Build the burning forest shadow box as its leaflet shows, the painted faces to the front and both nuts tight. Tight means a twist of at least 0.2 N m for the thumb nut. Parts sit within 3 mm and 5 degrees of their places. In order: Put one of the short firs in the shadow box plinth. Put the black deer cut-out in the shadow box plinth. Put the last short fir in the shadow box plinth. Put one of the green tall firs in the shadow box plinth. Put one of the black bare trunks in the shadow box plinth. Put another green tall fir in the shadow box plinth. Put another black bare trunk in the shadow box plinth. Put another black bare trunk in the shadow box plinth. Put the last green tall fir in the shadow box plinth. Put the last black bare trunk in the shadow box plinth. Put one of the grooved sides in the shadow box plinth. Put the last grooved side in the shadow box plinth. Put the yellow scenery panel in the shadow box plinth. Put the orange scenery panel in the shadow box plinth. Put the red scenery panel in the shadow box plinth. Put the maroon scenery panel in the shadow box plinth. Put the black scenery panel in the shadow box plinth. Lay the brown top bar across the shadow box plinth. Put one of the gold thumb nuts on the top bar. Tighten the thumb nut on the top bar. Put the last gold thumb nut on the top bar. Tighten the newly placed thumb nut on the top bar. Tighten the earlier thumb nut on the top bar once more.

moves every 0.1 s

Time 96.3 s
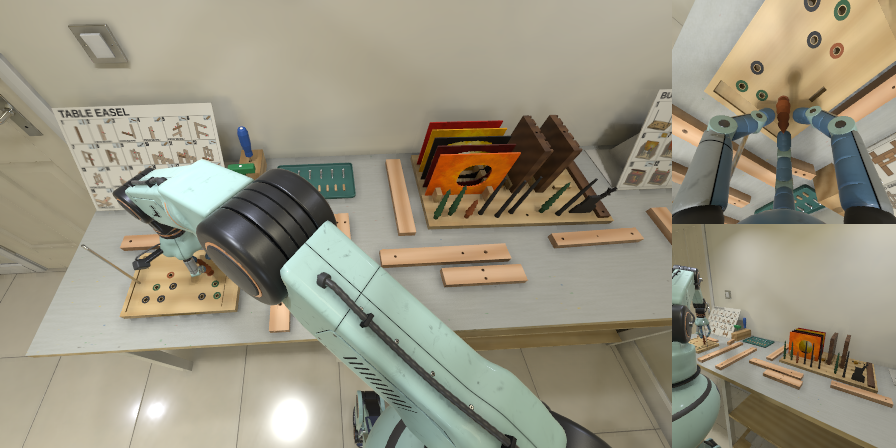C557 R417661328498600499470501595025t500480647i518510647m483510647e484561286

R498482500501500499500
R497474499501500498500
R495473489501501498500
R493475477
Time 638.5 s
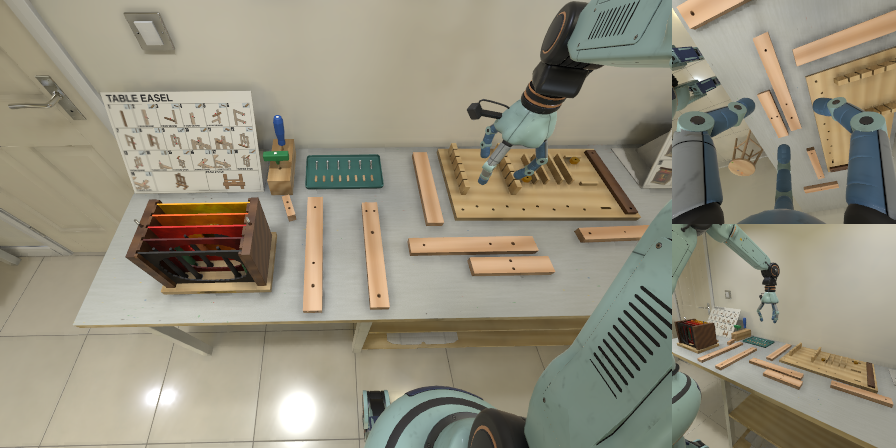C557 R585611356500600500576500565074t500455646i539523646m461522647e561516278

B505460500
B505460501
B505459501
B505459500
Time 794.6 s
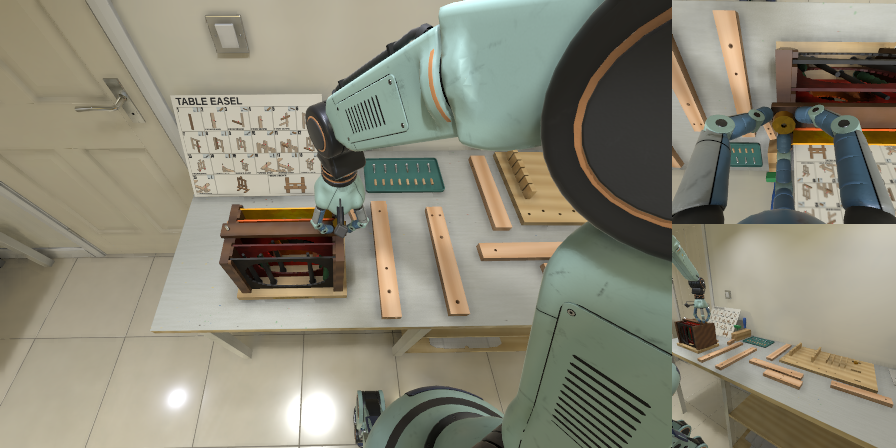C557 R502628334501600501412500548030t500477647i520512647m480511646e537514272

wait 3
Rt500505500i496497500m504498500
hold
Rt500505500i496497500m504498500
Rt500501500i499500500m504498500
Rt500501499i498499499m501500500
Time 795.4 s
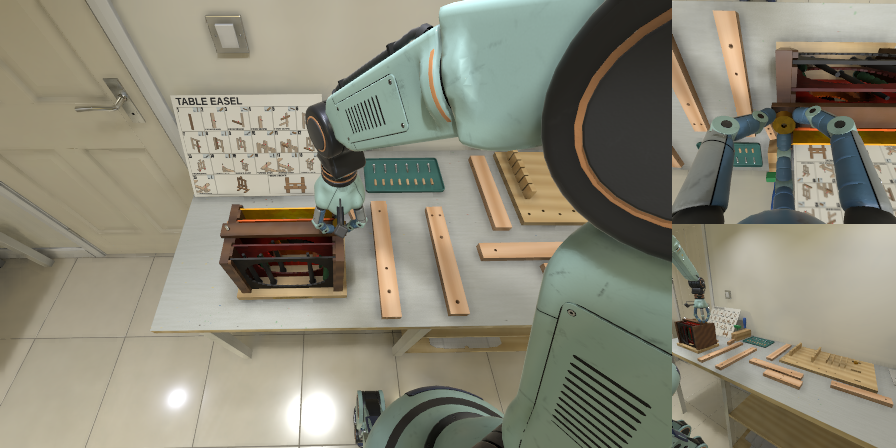C557 R502628334501600501412500548023t500481647i517510647m484509647e537514272

Rt500505498i494497497m504497498
Rt500507497i491495496m507496496
Rt500506498i493496497m506497497
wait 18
R500500500500504500500
R500500500500518500500
R500500500500532500500
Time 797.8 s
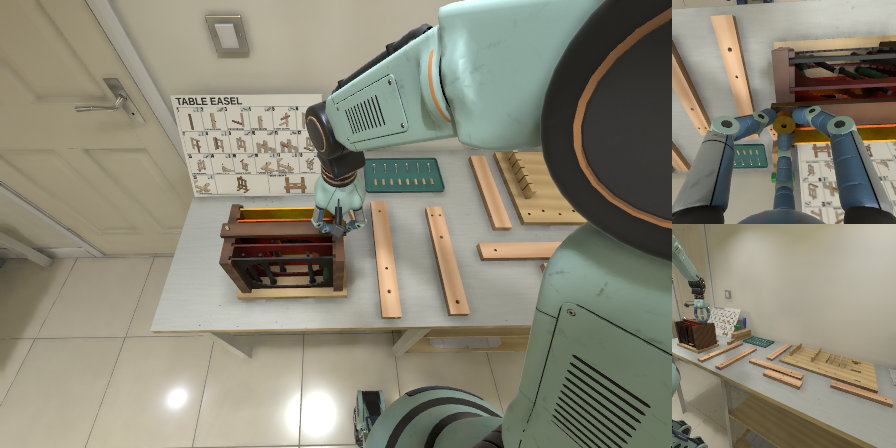C557 R502628334501600501419500558022t500481647i517509647m484510646e537514272

R500500500500539500500
R500500500500541500500
R500500500500540500500t500506498i491496497m506495497
R500500500500540500500t500507497i490496496m506494496
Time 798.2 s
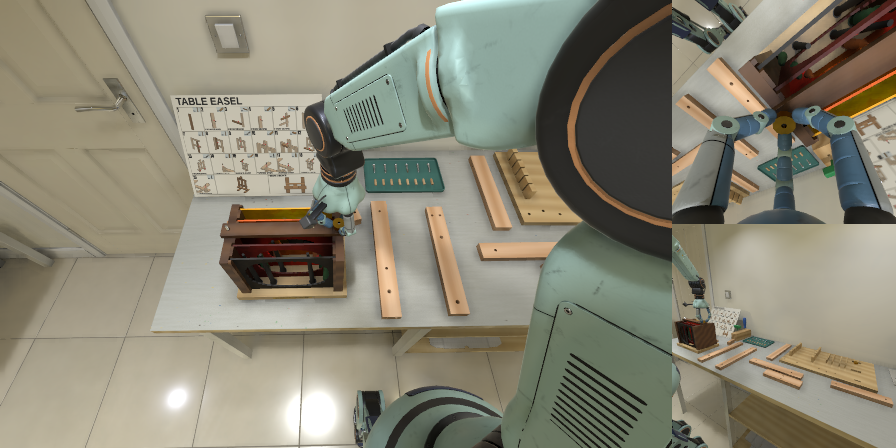C557 R502628334502600501465500594022t500482647i517509647m484510646e537514272

R500500500500539501500m507494496
R500500501500540501500
R500500501500540500500
R500500500500539499500
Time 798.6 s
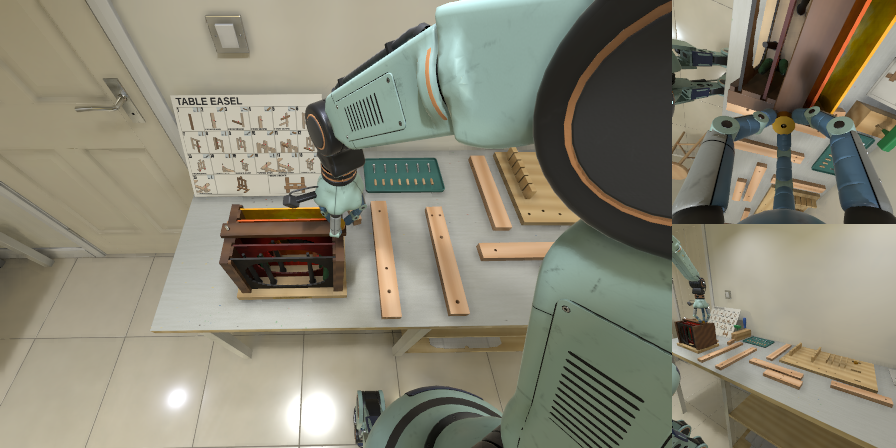C557 R502628334501600500524500597021t500482647i516510647m484509646e537515273

R500500500500540500500
R500500500500540500500
R500500500500539500500
R500500500500539500500
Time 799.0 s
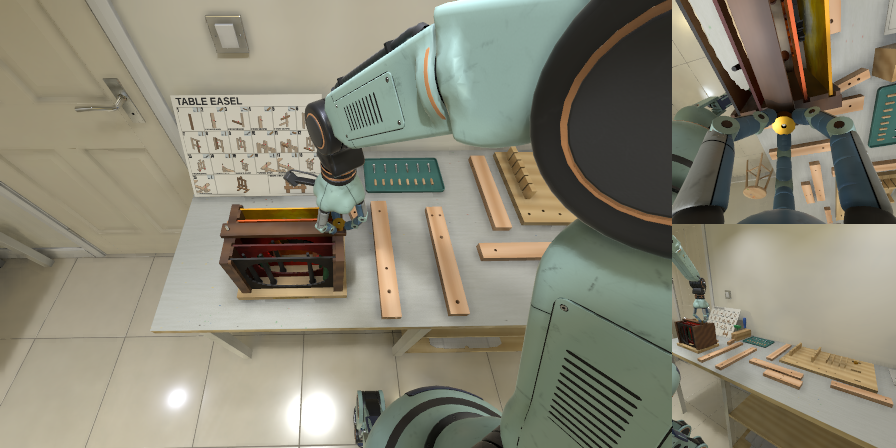C557 R503628334501600499574500567021t500482647i516510647m484509646e537515273

R500500500500540500500
R500500500500540500500
R500500500500539500500
R500500500500540500500
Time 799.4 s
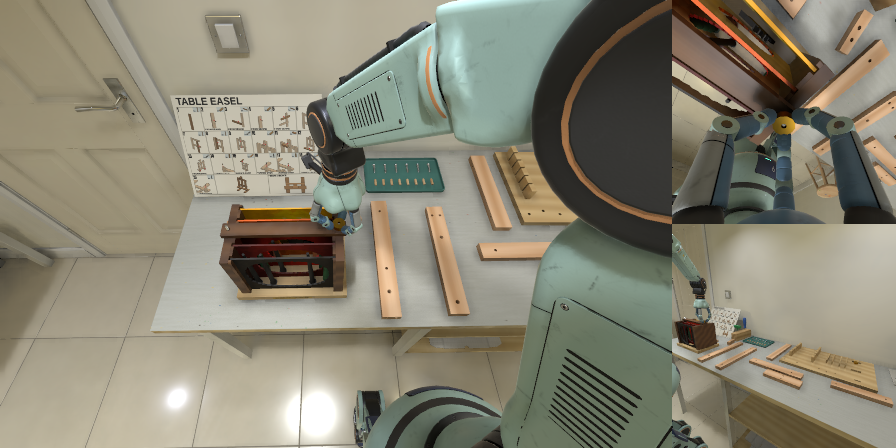C557 R503628333500600499599500514021t500482647i516510647m484509646e537515273

R500500500500540500500
R500500500500539500500
R500500500500535500500
R500500500500521500500
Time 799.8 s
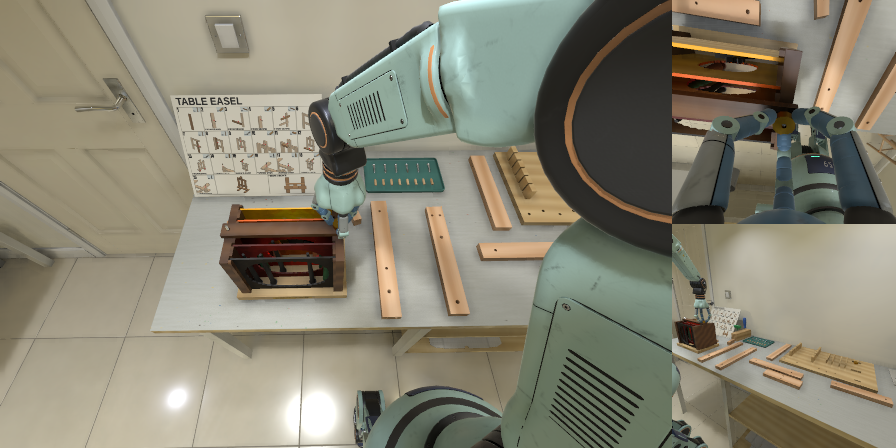C557 R503628333499600499590500457021t500482647i516510647m484509646e537515273

R500500500500507500500t500506498i492496496m506496497
Rt500505498i494497497m505496498
hold
R500500500500500500500t500503498i495498498m503497498
Rt500501500i498499500m501499500
Rt500499500i501501500m499501500
Rt500497500i503502500m497502500
Rt500496500i503502500
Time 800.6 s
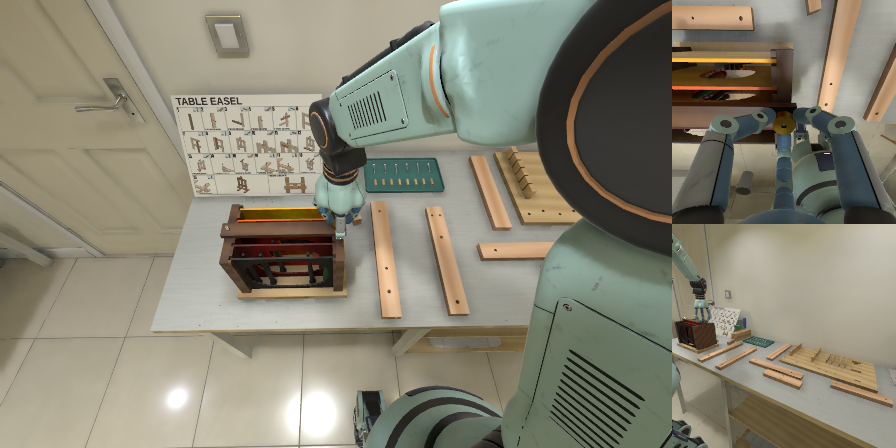C557 R503628333499600499587500451025t500480647i518511647m482511647e537514273

Rt500497500
Rt500498500
Rm499500500
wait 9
R500500500500497500500
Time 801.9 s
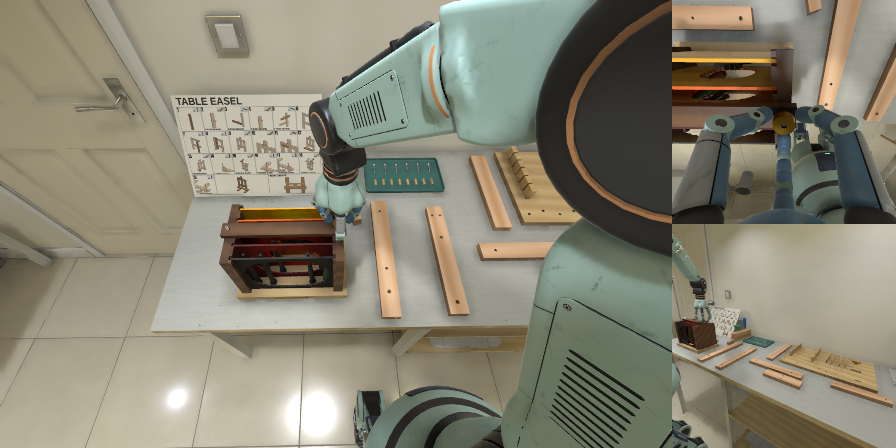C557 R503628333499600499587500452031t500477647i520512647m480512646e537515273

R500500500500486500500
R500500500500475500500
R500500500500470500500
R500500500500469500500
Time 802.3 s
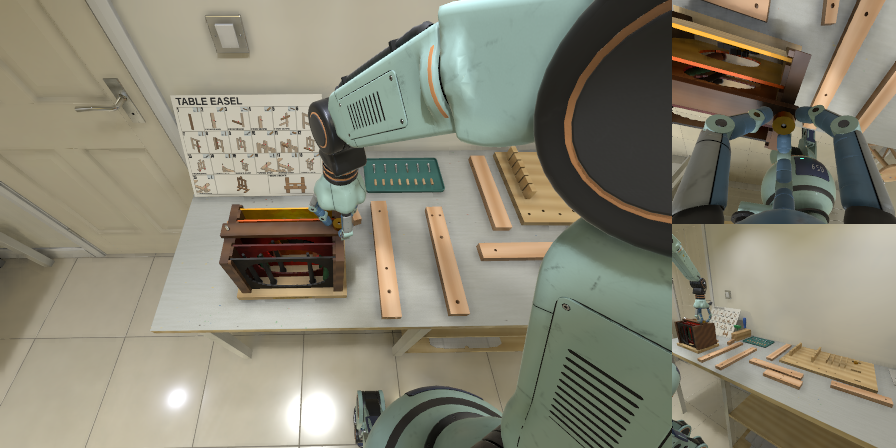C557 R503628333500600499598500481031t500477647i520512647m480512646e537515273

R500500500500470500500
R500500500500469500500
R499500500500469500500
R499500500500469500500
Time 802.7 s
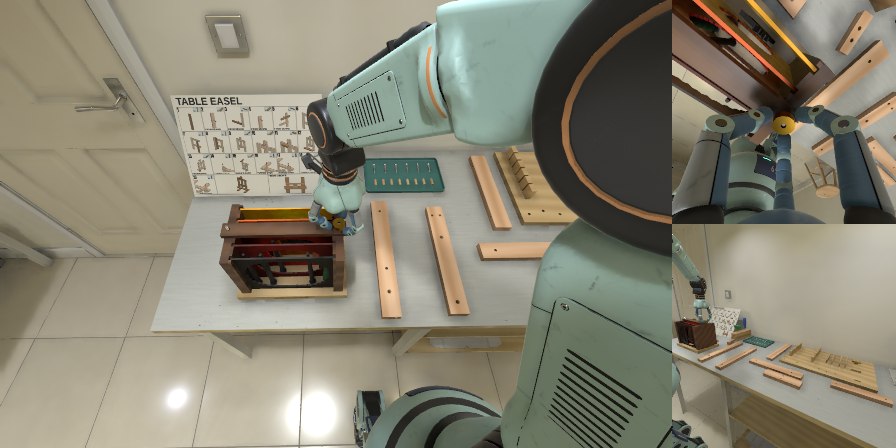C557 R503628333500600499598500522031t500477647i520512647m480512646e537515273

R500500500500469500500
R500500500500470500500
R500500500500470500500
R500500500500470500500
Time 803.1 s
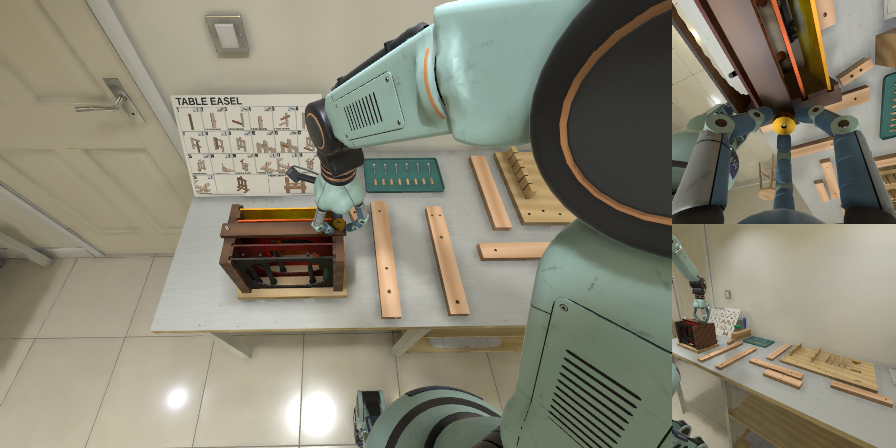C557 R502628334501600499577500563031t500477647i520512647m480512646e537515273

R501500500500469500500
R501500500500469500500
R500500500500470500500
R500500500500470500500
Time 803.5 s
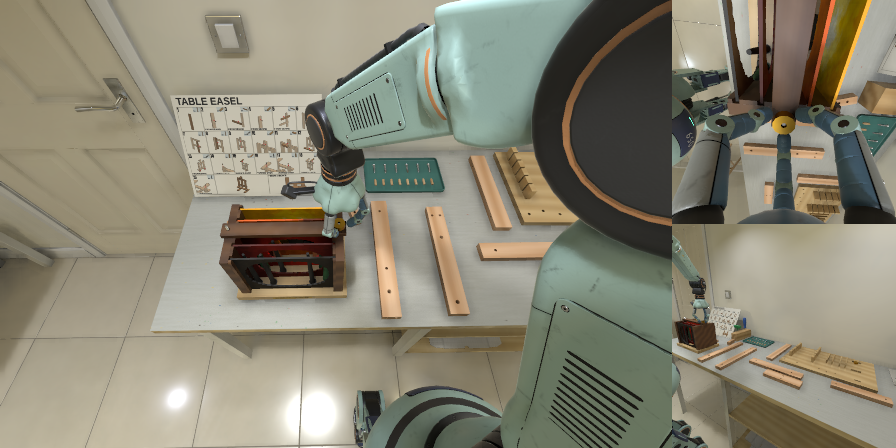C557 R503628334501600500536500593031t500477647i520512647m480512646e537515273

R500500500500469500500
R500500500500469500500
R500500500500469500500
R500500500500469500500
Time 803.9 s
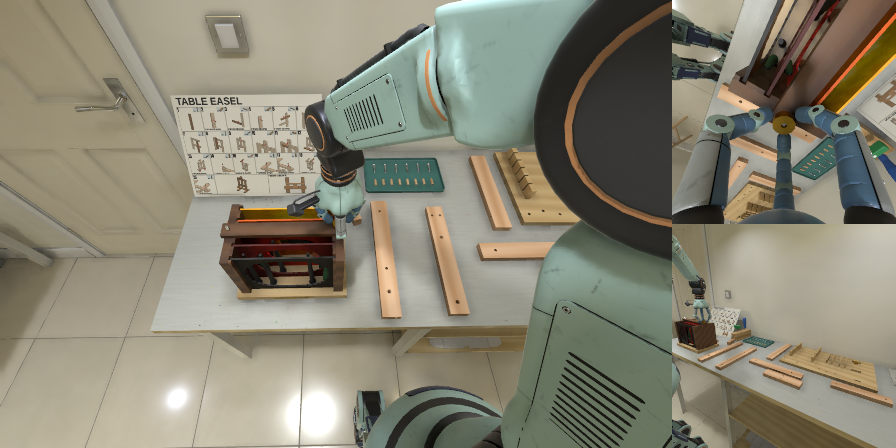C557 R503628334501600500489500599031t500477647i520512647m480512646e537514272

R500500500500470500500
R500500500500469500500
R500500500500469500500
R499500500500469499500
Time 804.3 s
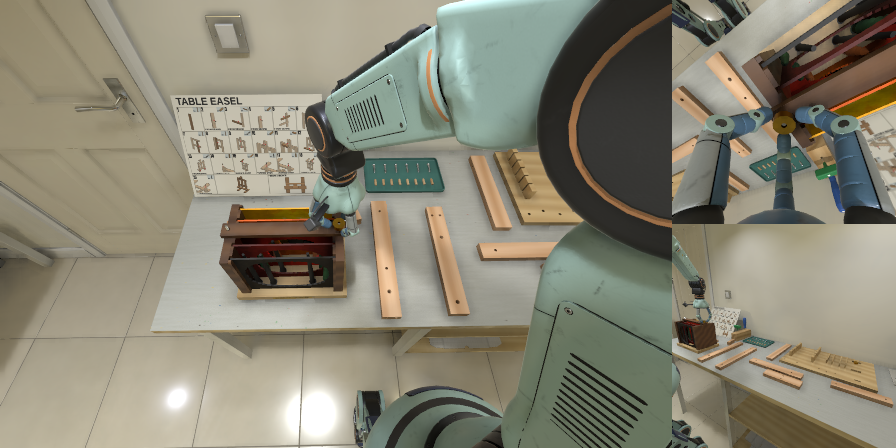C557 R502628334501600501446500584031t500477647i520512647m480512646e537514272

R499500500500470499500
R500500500500469500500
R500500500500473500500
R500500500500484500500
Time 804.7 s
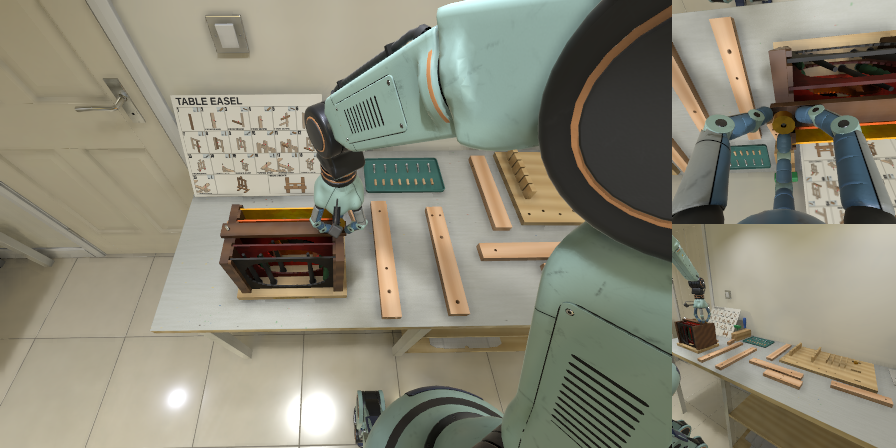C557 R502628334501600502415500553031t500477647i520512647m480512646e537514272

hold
hold
R500500500500500500500
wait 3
R501500499t500505500i495497500m504498500
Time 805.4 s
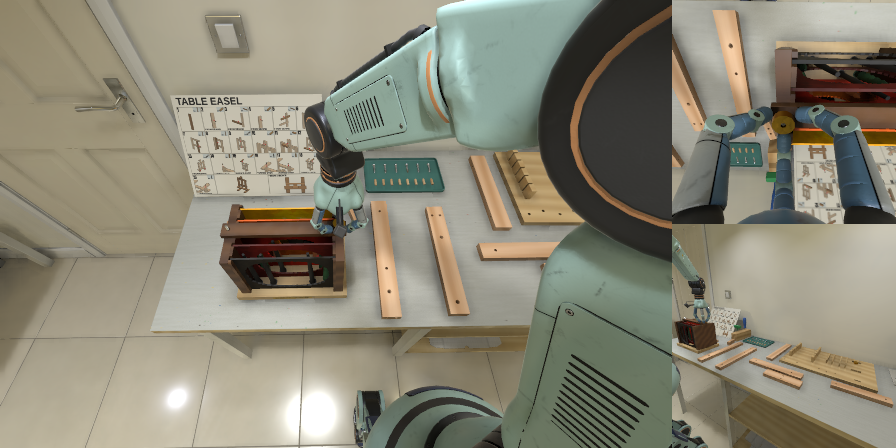C557 R502628334501600502412500548031t500477647i520512647m480512646e537514272

hold
R500500500t500505500i495497500m504498500
Rt500505500i499499499m504497500
Rt500502499i496497498m503498499
Rt500506497i492495496m507496497
Rt500505497m506497496
